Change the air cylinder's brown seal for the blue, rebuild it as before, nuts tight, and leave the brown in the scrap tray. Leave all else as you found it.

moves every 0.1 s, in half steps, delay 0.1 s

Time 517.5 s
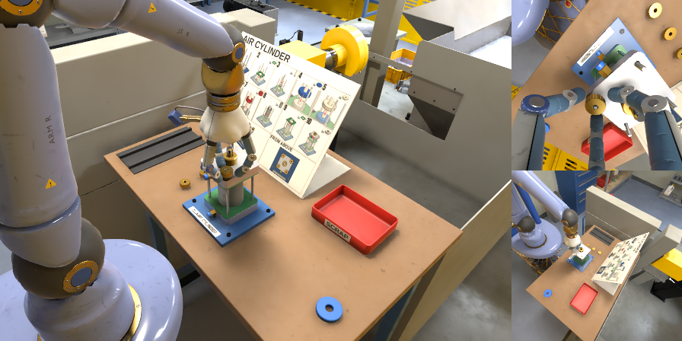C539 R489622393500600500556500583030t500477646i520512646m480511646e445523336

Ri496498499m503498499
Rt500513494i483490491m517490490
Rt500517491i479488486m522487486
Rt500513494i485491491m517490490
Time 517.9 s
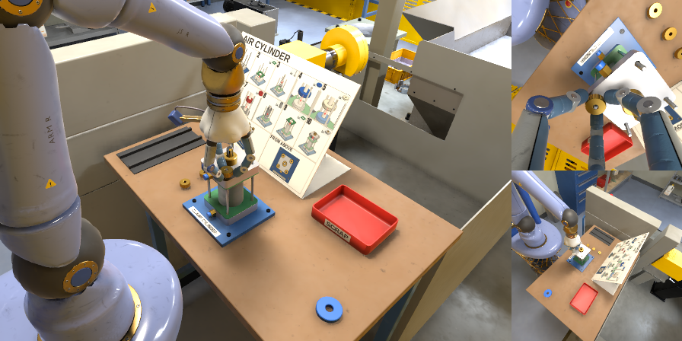C539 R489622393500600500556500583021t500481646i515509645m483510646e445523336

R500498500500496500500t500515492i483489489m520489488
R498498500500466500500t500518491i479487486m524487485
R498498502500430500500
R498496500500410500500t500519489i478486484m526486483
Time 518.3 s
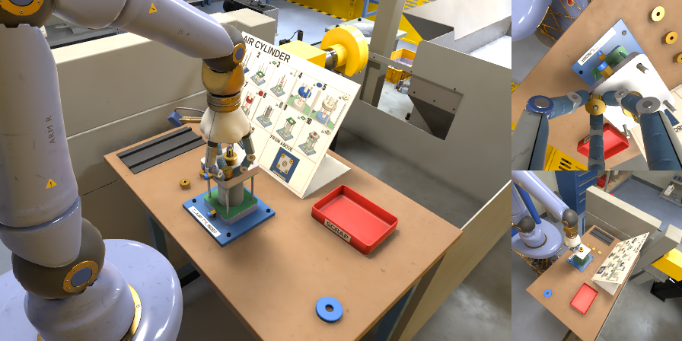C539 R489622393500600500540500592020t500481645i514509645m483509645e445523336

R500496500500404500500t500522487i475484481m529485480
R500496500500406500500t500525485i473482478m531484477
R500496500500414500500t500526484i471481476m532483475
R500496500500446500500
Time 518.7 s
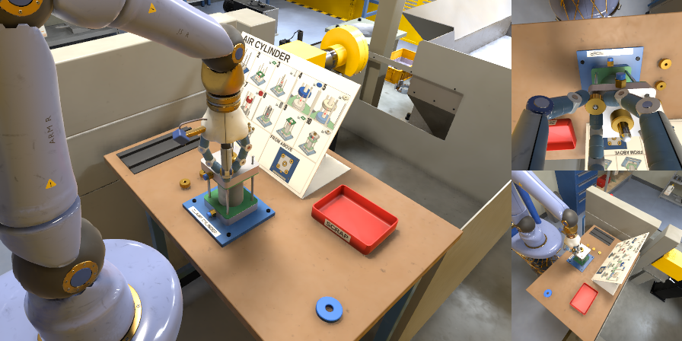C539 R489622393500600500472500596020t500481645i514509644m484509645e445523336

R498496502500480500500m531483476
hold
hold
R500500500
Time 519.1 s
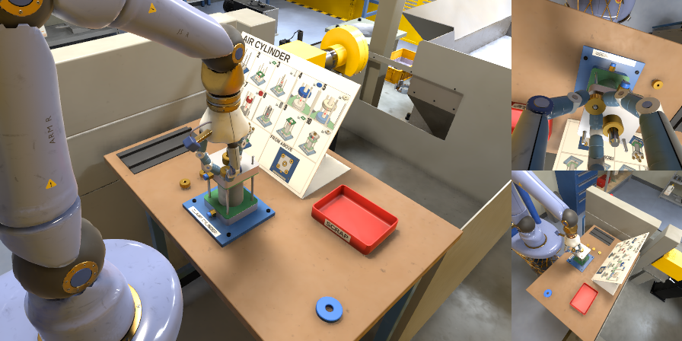C539 R489622393500600500456500590019t500481645i513509644m484508645e445523336

hold
hold
Ri472480477
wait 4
Rt500520489i478484484m525487484
Rt500507497i492494496m509495496
Rt500499500i500500501m499500500
Rt500499500i501501500
Rt500499500i501501500m499501500
Rt500499499i501501499m499501499
Rt500499499i501501499
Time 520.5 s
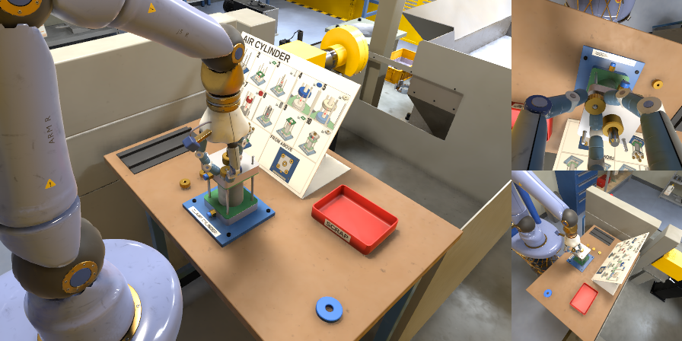C539 R489622393500600500456500590026t500478645i516510645m481510645e445523336

Rt500499500m499501500
R500500500500506500500
R502498500500538500500i502501500
R502496500500572500500t500499501i504501502m498502501
R500496500502590500500t500498501i504502502
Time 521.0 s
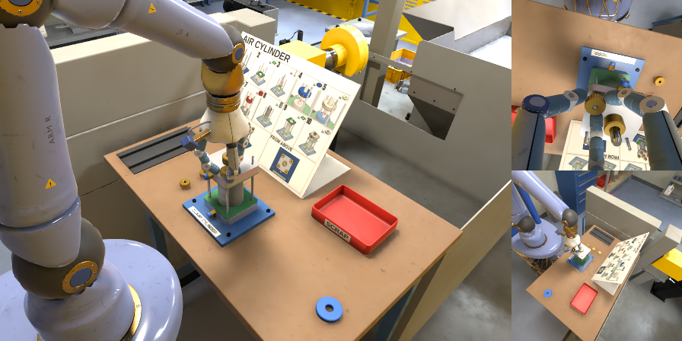C539 R489622393500600500475500597028t500477645i517511644m481511645e445523336

R500498500502594500500t500498501i504501502m497502501
R500500500500592500500
R500500500500584500500t500499500
R500500500500552500500t500499500
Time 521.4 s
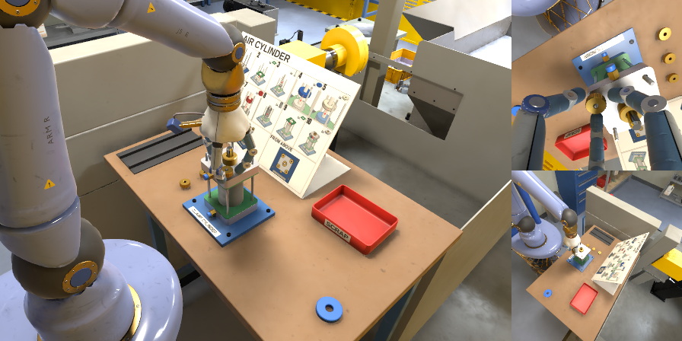C539 R489621393500600500543500590034t500475646i522512647m478513646e444523335

hold
hold
hold
Rt500502500i497499500m502499500
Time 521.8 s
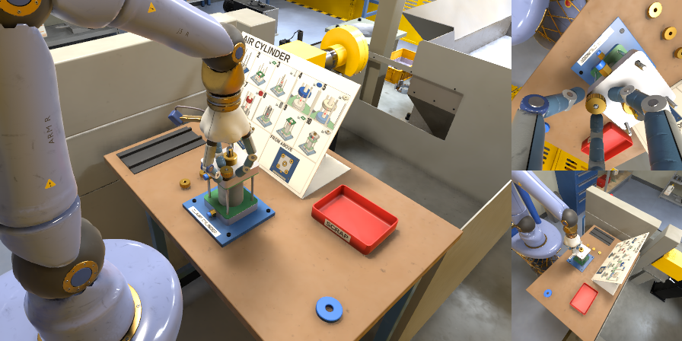C539 R489621393500600500556500583035t500474646i522512647m478513646e444523335

Rt500505500i495498500m504498500
Ri495497500
Rt500505500m504498500
Rt500504499i494496498m505497498
Rt500513495i484490491m516491492
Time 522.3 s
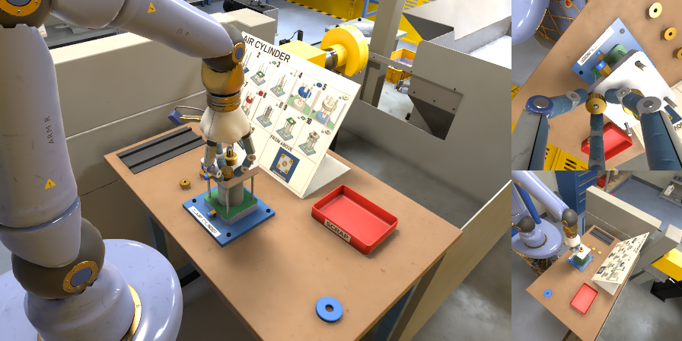C539 R489621393500600500556500583025t500480647i517510647m482511647e444523335

R500498500500494500500t500515492i480489488m520488488
R500498500500462500500t500513494i484491491m517490491
R500498500500428500500t500510495i487493493m514491493
R500498500500410500500i488492493m514492493
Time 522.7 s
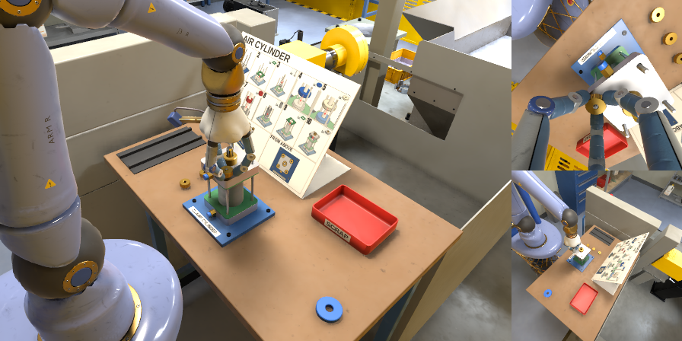C539 R489622393500600500538500592020t500481646i514509646m483510646e444523335

R500498500500406500500t500511495i487491492m515491492
R500500500500408500500t500513494i485491491m517491491
R500500500500416500500
R500498500500448500500i485491491
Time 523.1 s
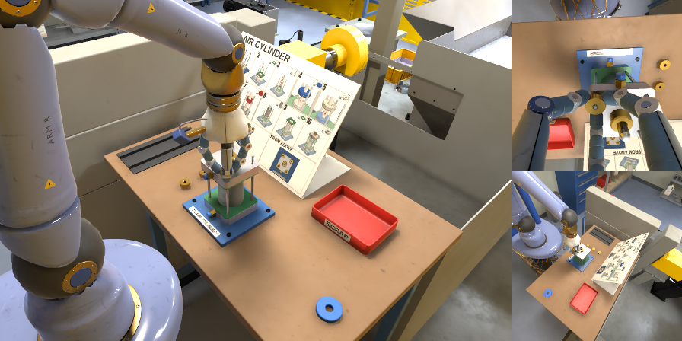C539 R489622393500600500470500595020t500481646i514508646m483509646e444523335

hold
R500500502500498500500
hold
Rt500510496i489493494m513493494
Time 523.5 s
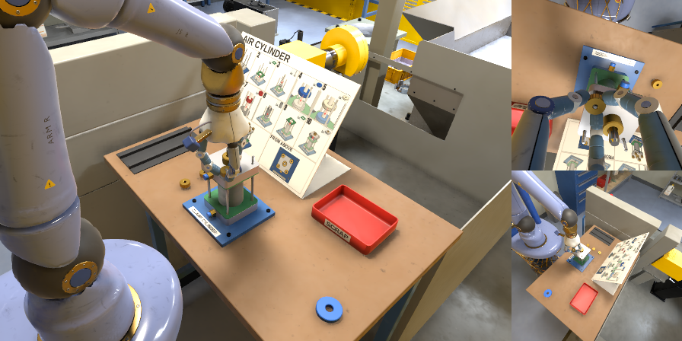C539 R489622393500600500456500590020t500481646i514508645m483509646e444523335

Rt500504498i496498498m504498498
Rt500499500i500501500m499500500
Rt500499500i501501500m499501500
Rt500499500i501501500m499501500
Rt500498500i502501500m498501500
Rt500497500i503502500m497502500
Rt500497499
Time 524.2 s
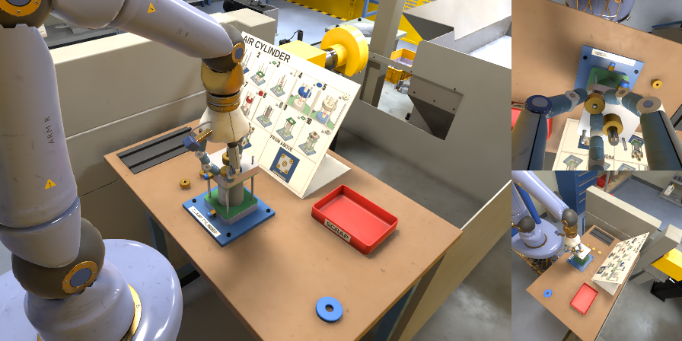C539 R489622393500600500456500590028t500477646i517510646m480511646e444523335

Ri504502500
Rt500499500i503502500
R500500498500506500500i503502501
R500498498500538500500m499501501
